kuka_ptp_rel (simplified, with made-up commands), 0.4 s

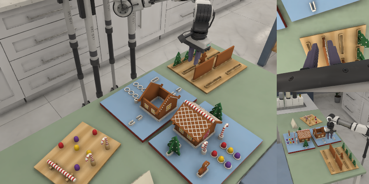R joints -49 104 83 97 74 95 42, 751 -10 145, -1 -1 -100, -100 3 1, 22. Torso joints 555. Base. Camera 1254 -779 781, -55 48 -68, 66 75 0

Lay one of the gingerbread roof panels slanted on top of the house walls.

PTP_REL {A1 -6.85, A2 -2.18, A3 1.15, A4 -1.56, A5 2.64, A6 -0.24, A7 10.23}
